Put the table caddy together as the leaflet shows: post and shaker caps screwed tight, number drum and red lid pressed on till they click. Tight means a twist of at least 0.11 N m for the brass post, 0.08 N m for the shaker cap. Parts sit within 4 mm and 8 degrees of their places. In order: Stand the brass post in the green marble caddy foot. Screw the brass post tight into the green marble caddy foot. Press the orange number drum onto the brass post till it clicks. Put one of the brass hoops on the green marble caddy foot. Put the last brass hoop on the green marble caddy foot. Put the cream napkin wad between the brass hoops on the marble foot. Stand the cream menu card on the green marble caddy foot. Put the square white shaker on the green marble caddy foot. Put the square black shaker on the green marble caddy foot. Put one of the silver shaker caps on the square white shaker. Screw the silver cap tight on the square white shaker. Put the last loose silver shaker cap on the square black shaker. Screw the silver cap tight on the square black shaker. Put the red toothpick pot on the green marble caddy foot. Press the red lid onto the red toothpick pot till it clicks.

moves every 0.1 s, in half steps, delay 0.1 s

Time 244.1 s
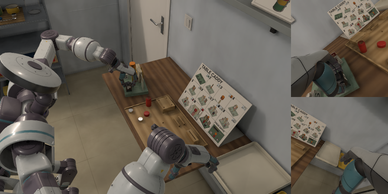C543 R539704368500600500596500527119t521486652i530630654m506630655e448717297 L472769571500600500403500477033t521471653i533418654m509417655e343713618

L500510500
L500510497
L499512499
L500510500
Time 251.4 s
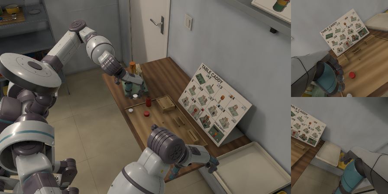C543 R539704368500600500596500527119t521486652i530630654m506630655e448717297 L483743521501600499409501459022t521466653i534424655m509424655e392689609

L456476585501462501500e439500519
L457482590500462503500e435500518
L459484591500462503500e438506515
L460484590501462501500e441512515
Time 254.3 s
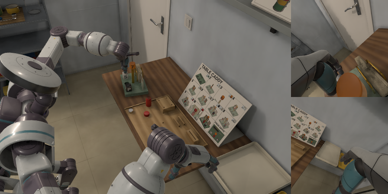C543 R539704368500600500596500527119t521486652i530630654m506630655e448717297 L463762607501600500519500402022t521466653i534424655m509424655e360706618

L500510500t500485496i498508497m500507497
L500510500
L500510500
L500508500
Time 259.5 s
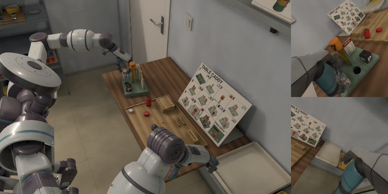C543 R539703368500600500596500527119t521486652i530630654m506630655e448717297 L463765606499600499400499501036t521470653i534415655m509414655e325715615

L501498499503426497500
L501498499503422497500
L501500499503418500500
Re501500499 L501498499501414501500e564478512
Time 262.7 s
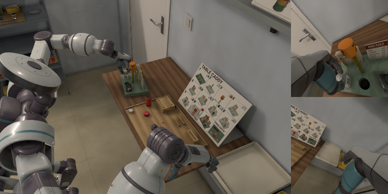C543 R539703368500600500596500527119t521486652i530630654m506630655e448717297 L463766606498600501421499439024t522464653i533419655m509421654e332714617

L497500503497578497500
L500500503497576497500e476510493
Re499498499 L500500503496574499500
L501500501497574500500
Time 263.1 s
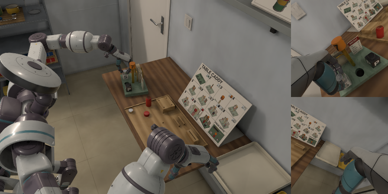C543 R539704368500600500596500527119t521486652i530630654m506630655e448718298 L463766606499600501400499499024t522464653i533419655m509421654e324716615

L500500500497574500500
L500500500497576500500
L501500501497576500500
Re501500499 L501500501499582501500e565478511
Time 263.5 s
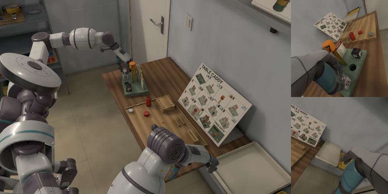C543 R539704368500600500596500527119t521486652i530630654m506630655e448717297 L463766606501600501415500553024t522464653i533419655m509421654e331715617

L501500501499590501500
L501498501499598501500
Re499500499 L503502500499604504500e615472506
L504500499499602504500
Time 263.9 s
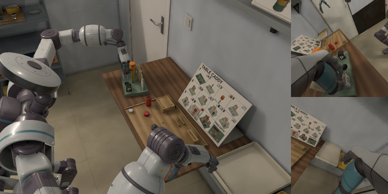C543 R539703368500600500596500527119t521486652i530630654m506630655e448717297 L463766607501600500470500595024t522464653i533419655m509421654e349710618

L503500500501586504500
L501500499501560504500e568486496
L500498500500530503500
hold
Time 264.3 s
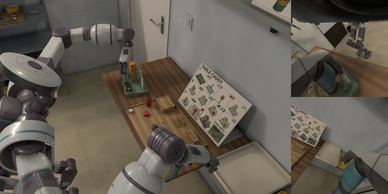C543 R539704368500600500596500527119t521486652i530630654m506630655e448717297 L463766607501600500514500599024t522464653i533419655m509421654e362707618

L500500500t500491498i500506498m500504499
Lt500492498
L501500499501498501500t500495499i500503499m500502499
Lt500499500i499500500m500501500
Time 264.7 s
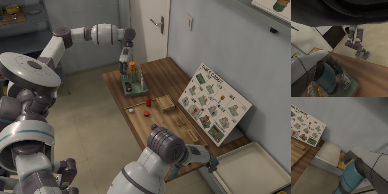C543 R539704368500600500596500527119t521486652i530630654m506630655e448717297 L463766607500600500515500599024t521464653i534420655m509421655e364707618

L499498499500496500500t501500500i499499501m500499500
L499498499500492500500i499499500
L500500500500482500500t500500499i500499500m500499500
L499500501500464500500t500501500i500499500m500499500
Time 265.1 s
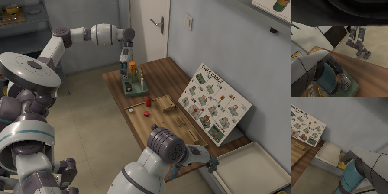C543 R539704368500600500596500527119t521486652i530630654m506630655e448717297 L463766606500600500508500600027t522466653i533418655m509419655e362707618

L499500501500442500500t500504500i500496500m500496500
L499500501501418499500t500504500m500496500
L497500500500406497500
L496500501500402497500t500501500
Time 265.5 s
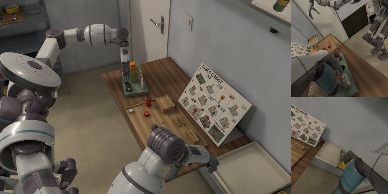C543 R539704368500600500596500527119t521486652i530630654m506630655e448717297 L463766607498600501454498589035t521470653i533414655m509415655e346711618

L497498500499406496500i500501500
L499498499499412496500
L500498500500418497500
L500500500500422497500
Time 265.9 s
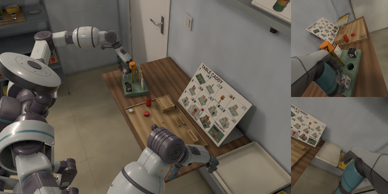C543 R539703368500600500596500527119t521486652i530630654m506630655e448717297 L463766607498600500409498542035t521470653i533415655m509415655e330714617

L500500497501424496500e457516492
Re499498499 L500498497501424496500
L500498497501426499500
L501498499501426499500
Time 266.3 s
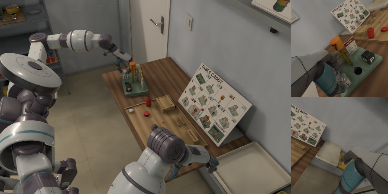C543 R539703368500600500596500527119t521486652i530630654m506630655e448717297 L463765607499600499401499487035t521470653i533415655m509415655e324716615

L501502499501424499500
L501500499503420500500
L501500499503418500500
Re501500499 L501500499503410500500e572478512
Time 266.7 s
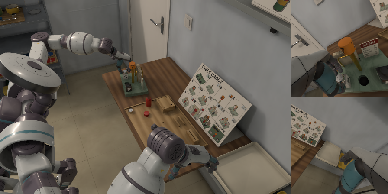C543 R539704368500600500596500527119t521486652i530630654m506630655e448717297 L463766606500600499424500435035t521470653i533415655m509415655e330715617

L501498499501404501500
Re501500499 L501496499503400503500e610460510
L500502497503400506500
L501494501504406504500
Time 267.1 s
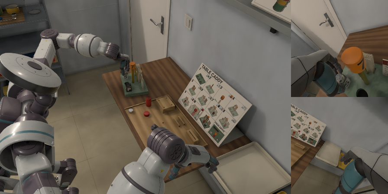C543 R539704368500600500596500527119t521486652i530630654m506630655e448717297 L463766606501600498485498401035t521470653i533415655m509415655e349709618

L503494500504428504500
L500500500501460504500
hold
hold
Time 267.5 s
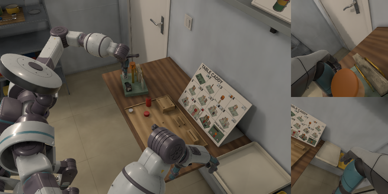C543 R539704368500600500596500527119t521486652i530630654m506630655e448717297 L464765606501600500519499402035t521470653i533415655m509415655e360706618

L499500501501500501500
Lt500498500i500503500m500502500
L500502500t500495500i500507500m500506500
L499502499500502500500t500495500
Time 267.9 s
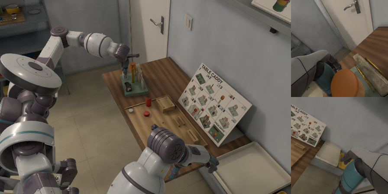C543 R539704368500600500596500527119t521486652i530630654m506630655e448717297 L463765606500600500519500402030t521468653i533418655m509417655e361706618

L499502499t500495500i500507500m500506500
L500500500500502500500t500501500i500502500m500503500
L500500500500504500500t500495499i500504499m500503499
L500502500500504500500t501489497i499506498m500504498
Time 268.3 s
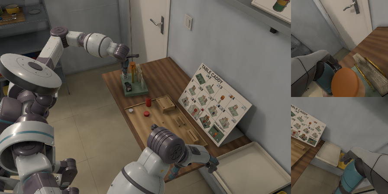C543 R539704368500600500596500527119t521486652i530630654m506630655e448717297 L463765606500600500517500401025t521467654i534422655m509421655e360706618

L500502500500504500500t501484496i499507497m500506497
L500500500500506500500
L499500499500510500500t501485496i499508497m499507497
L499500499500518500500
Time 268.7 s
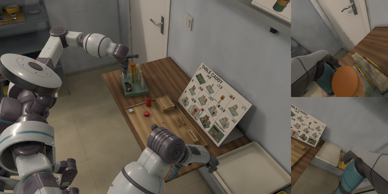C543 R539704368500600500596500527119t521486652i530630654m506630655e448717297 L463765606500600500512500401023t522465653i534422654m509422654e359706618

L500500500500536500500
L499500501500556500500e438510501
L499500501499578499500
L497500500499596499500
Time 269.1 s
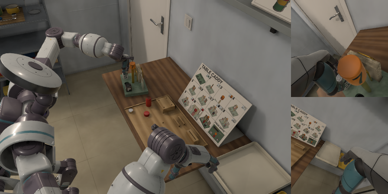C543 R539704368500600500596500527119t521486652i530630654m506630655e447716297 L464766606499600500473500404022t522465653i534422654m508422654e347709618

L497500500499598499500
L499500501499594499500
L499502501497588497500
L499502501497582497500
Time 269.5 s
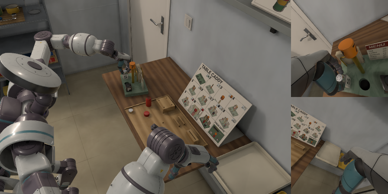C543 R539704368500600500596500527119t521486652i530630654m506630655e447716297 L463766606498600501417499444022t522465653i534422654m508422654e329715616

L497502503497578497500
L499502501497578497500
L500502503497576497500
L500502503496574499500
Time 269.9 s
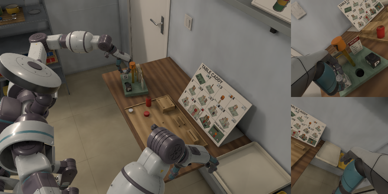C543 R539703368500600500596500527119t521486652i530630654m506630655e447716297 L463766606499600501400499492022t522465653i534422654m508422654e324716615

L500502503497574500500
L500502503497574500500
L499504501497576500500
Re501500499 L500504500499582501500e562478511
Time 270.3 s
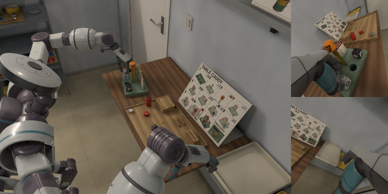C543 R539704368500600500596500527119t521486652i530630654m506630655e447716297 L463766606501600501414500551022t522464653i534422654m508422654e330715617

L501502501500590503500
L501502501499596504500
Re499500499 L501504501499604504500e612472506
L503504500499602504500
